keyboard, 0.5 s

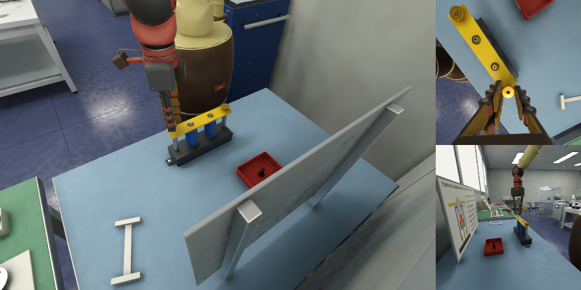R -106 391 409, 0 100 0, 7 0 -100, 22. Camera 1377, 3 76 64, 100 -4 0

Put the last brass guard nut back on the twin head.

> d1 f9 s1 x9
